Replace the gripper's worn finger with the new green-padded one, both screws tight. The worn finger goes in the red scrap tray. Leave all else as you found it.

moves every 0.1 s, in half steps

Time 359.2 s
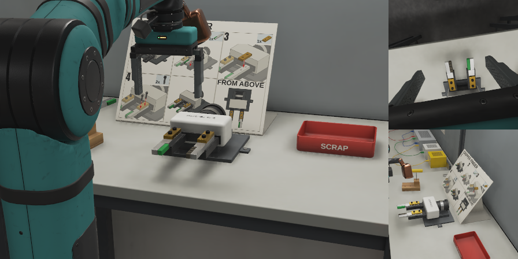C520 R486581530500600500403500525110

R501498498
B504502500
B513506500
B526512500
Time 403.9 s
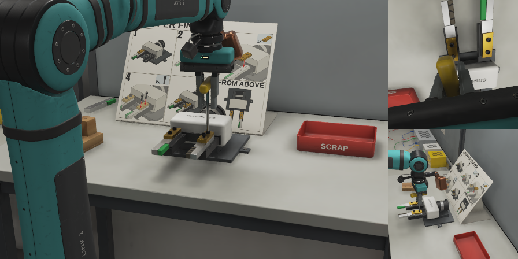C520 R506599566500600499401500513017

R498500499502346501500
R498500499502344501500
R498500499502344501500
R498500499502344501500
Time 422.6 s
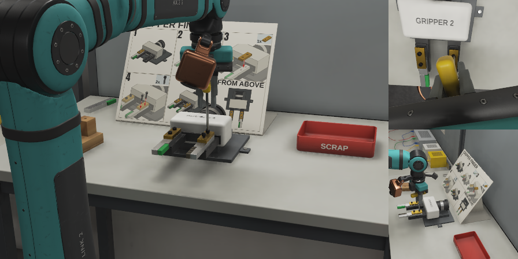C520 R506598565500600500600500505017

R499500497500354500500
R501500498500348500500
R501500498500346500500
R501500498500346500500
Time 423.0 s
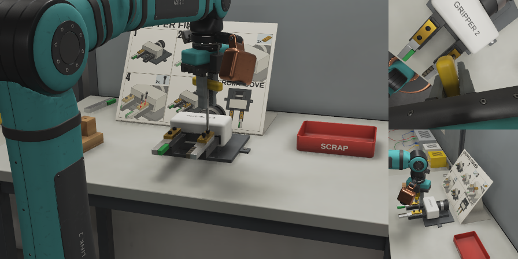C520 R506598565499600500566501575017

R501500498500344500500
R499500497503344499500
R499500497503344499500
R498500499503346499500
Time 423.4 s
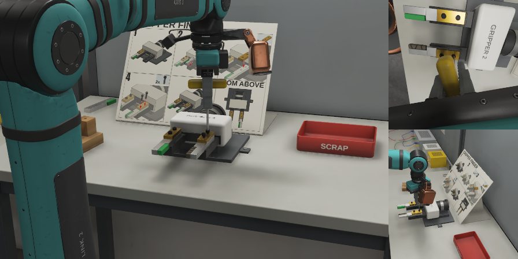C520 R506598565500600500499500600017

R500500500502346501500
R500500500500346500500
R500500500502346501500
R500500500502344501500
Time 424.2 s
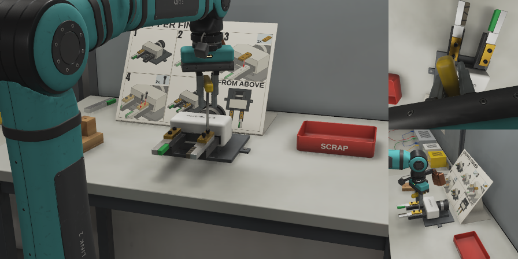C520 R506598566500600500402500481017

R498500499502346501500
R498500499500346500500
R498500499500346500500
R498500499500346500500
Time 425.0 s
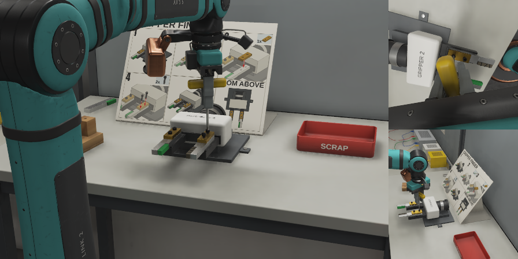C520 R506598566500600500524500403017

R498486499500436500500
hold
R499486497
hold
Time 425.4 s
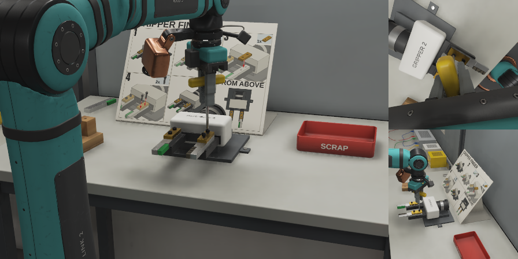C520 R506596566500600500542500409017

R501496498
hold
hold
R499498497500546500500
R499498497500592500500
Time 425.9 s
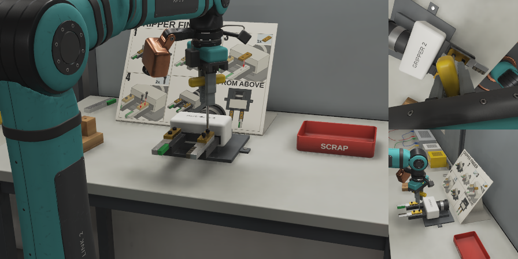C520 R506596566500600500539500408017

R499498497500632500500
R500498500500646500500
R501498498502650501500
R501498498503652499500
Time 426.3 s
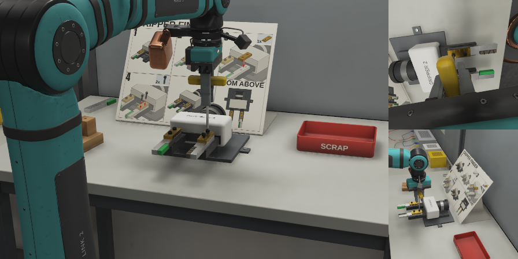C520 R506596566500600499468499405017

R499498497501652498500
R499496497501654498500
R499496497500654500500
R499496497500654500500
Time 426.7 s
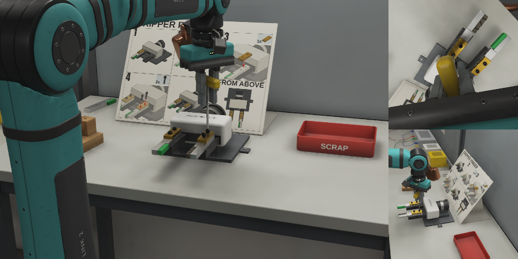C520 R506596566500600500409500459017

R499498497500654500500
R499498497500654500500
R499498497501654498500
R499498497501654498500
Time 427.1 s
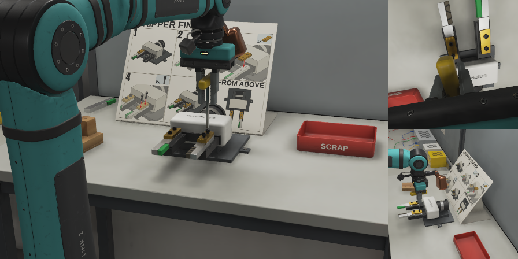C520 R506596566499600500408499539017

R499498497501652498500
R499498497500652500500
R499498497500654500500
R499496497500654500500
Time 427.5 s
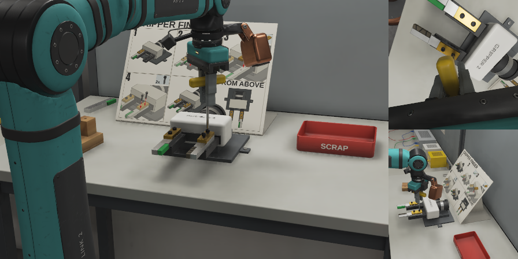C520 R506597565500600501466499594017

R498496499498654499500
R498496499497654501500
R498498499499654502500
R498498499500654500500
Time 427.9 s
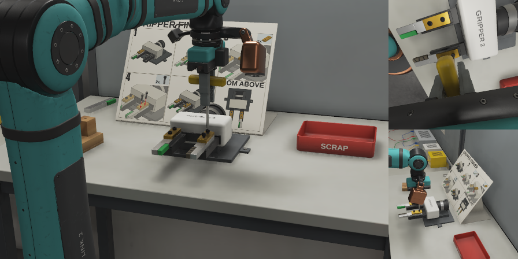C520 R506596566500600500546500589017

R499498497500654500500
R498498499500654500500
R498498499499654502500
R498498499499646502500
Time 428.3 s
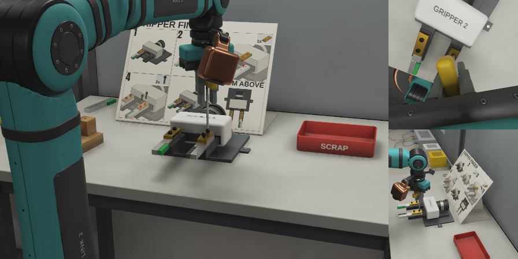C520 R506596566500600500593499536017

R499504497499608502500
R499510497
R501512498500526500500
hold
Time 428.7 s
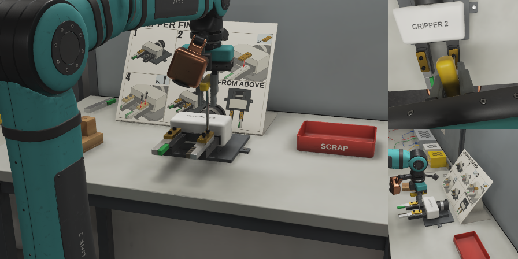C520 R506598566500600500598500480017

hold
hold
hold
R498500499500454500500
R499500497500408500500
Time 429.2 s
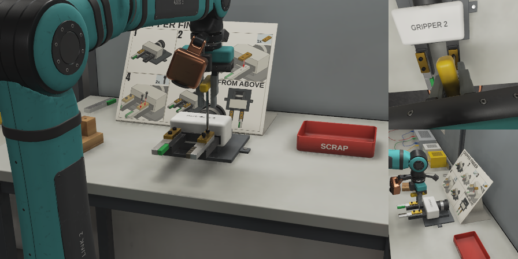C520 R506598566500600500598500482017

R499500497502368501500
R499500497502352501500
R499500497503348499500
R499500497501346498500
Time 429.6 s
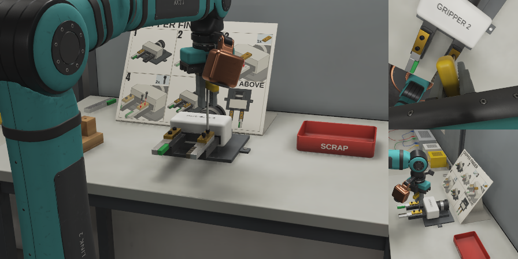C520 R506598565499600500586501552017

R499500497501344498500
R499500497501344498500
R501500498502344501500
R501500498502344501500
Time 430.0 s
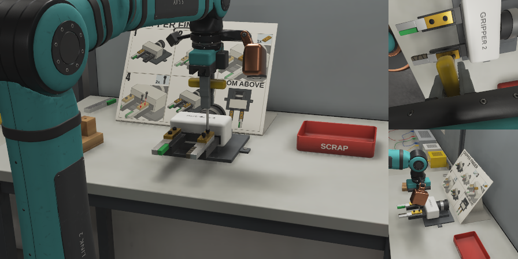C520 R506598565500600500520500598017

R501500498502344501500
R498500499502344501500
R498500499503344499500
R498500499502344501500
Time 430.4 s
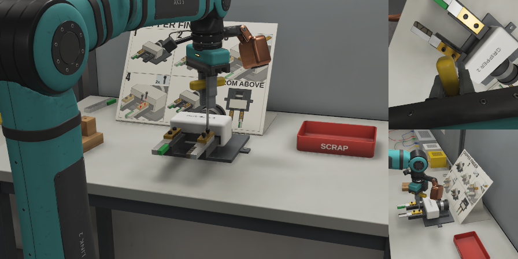C520 R506598565500600500442500581017

R498500499502344501500
R500500500500344500500
R500500500502346501500
R500500500502346501500
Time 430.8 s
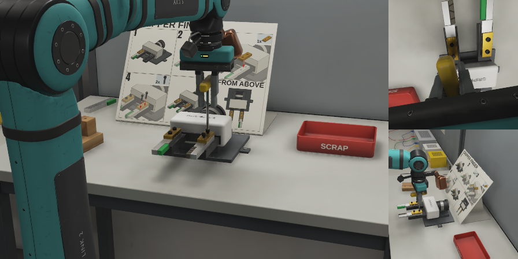C520 R506598566500600500401500513017

R498500499502344501500
R498500499502344501500
R498500499500344500500
R498500499500344500500
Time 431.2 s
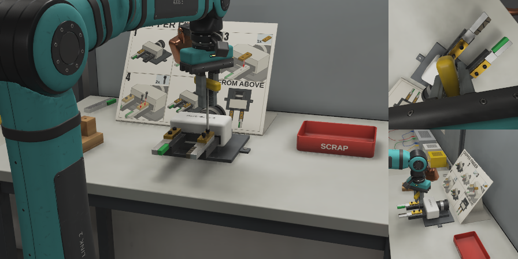C520 R506598566500600500423500436017

R498500499500344500500
R498500499499344502500
R499500497499344502500
R499498497499352502500
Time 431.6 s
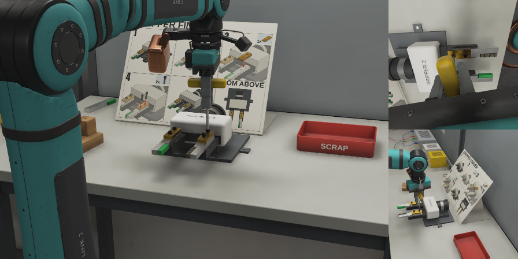C520 R506598566500600500495500400017

R499492497500390500500
R499486497
hold
hold
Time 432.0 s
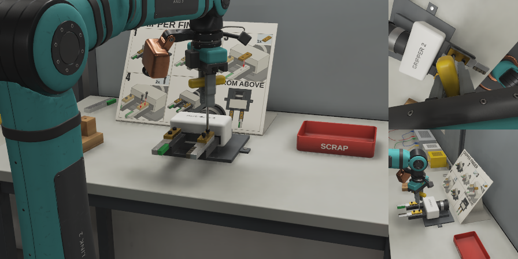C520 R506597566500600500541500409017

hold
hold
hold
R496474501
R486454506500506500500
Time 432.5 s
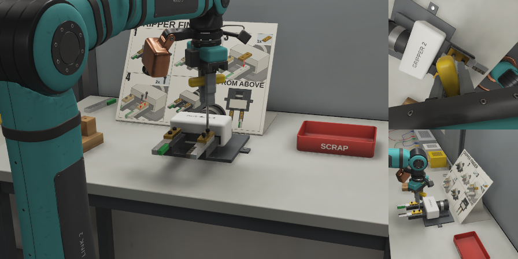C520 R506596566500600500542500409017

R458446518500534500500
R428456534500568500500
R401474548500598500500
R383490557500612500500
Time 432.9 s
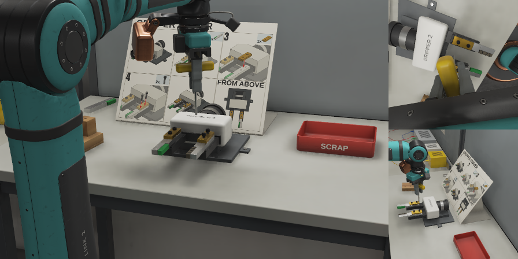C520 R497589570501600500516500401017

R374500560502618501500
R371506562502620501500
R369506561502620501500
R369506561501622503500
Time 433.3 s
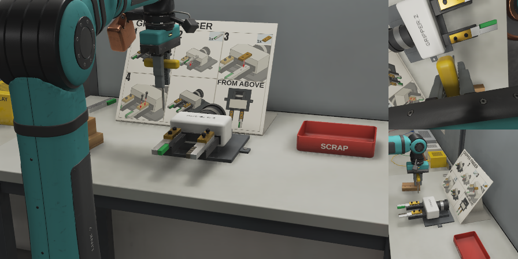C520 R478590579501600499454500411017

R369508561502622501500
R369508561502622501500
R367508562502624501500
R367508562502626501500
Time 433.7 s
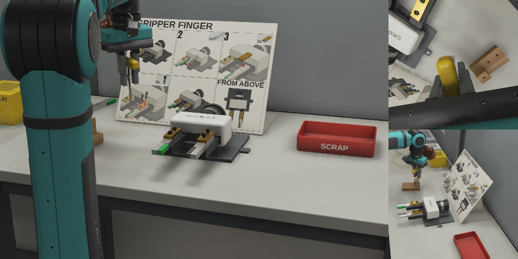C520 R458591589501600499409500457017

R364508564502626501500
R369510563502622501500
R381520556502612501500
R401530546501592503500
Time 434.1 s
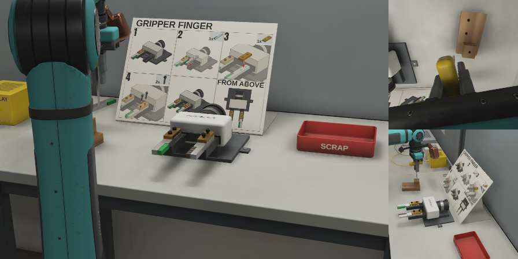C520 R438593599501600500402501522017

R436542528501560503500
R467544512
R489532503
R498516499500504500500
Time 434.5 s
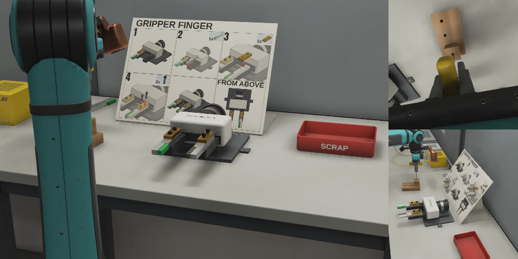C520 R430600603500600500411500546017

hold
R501500498
hold
hold
hold
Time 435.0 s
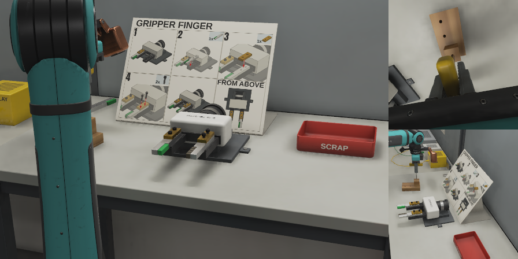C520 R430601603500600500411500546017

hold
R503496497
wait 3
R503500497
R505504497
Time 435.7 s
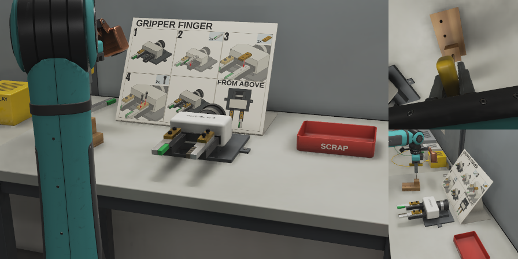C520 R430600603500600500411500546017

R505508497500502500500
R503508499
R501508498
R501508498
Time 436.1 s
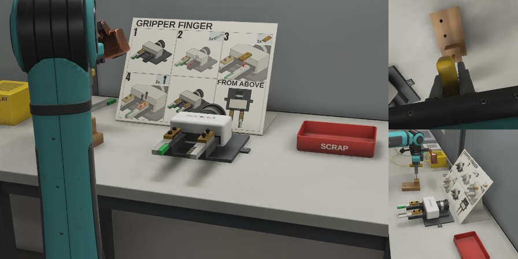C520 R430602603500600500412500547017

hold
hold
hold
hold
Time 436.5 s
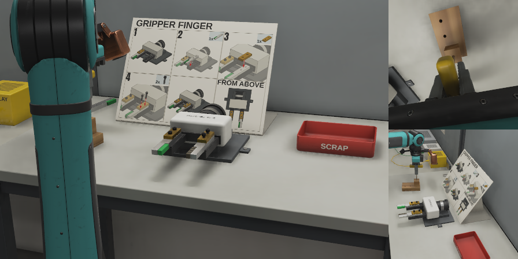C520 R430603603500600500412500547017

R501520496
R501542496
R501552496
R501546498
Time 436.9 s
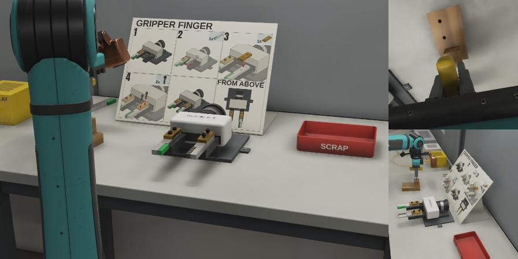C520 R430609603500600500412500547017

R501528498
hold
hold
hold
hold
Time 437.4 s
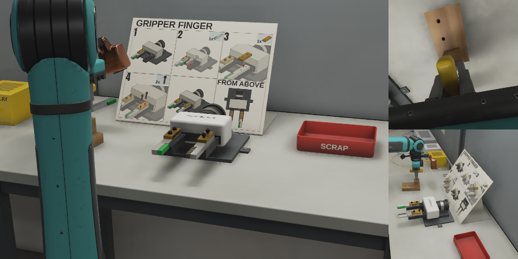C520 R430612603500600500412500547017

R503498497500500500523
hold
hold
R501498498
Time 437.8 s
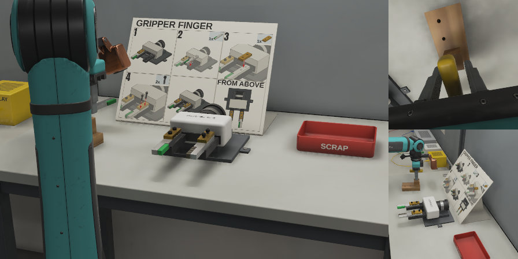C520 R431612603500600500412500547040

R501486498
R501466498
R501438498
R501412498
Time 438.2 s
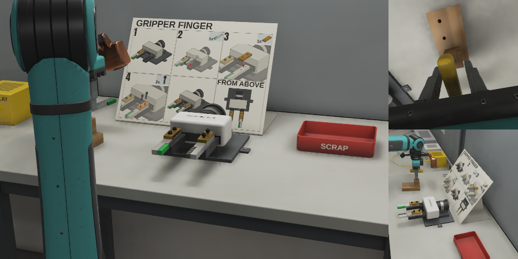C520 R431608603500600500412500547040

R514404490505498497500
R538410479513498494500
R572432460523496488500
R604462443533494483500
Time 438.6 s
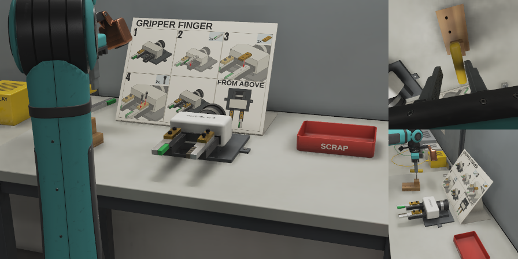C520 R435595600503600505411500546040

R627488431540492481500
R638502422545492479500
R643508420547492477500
R645508421548492475500
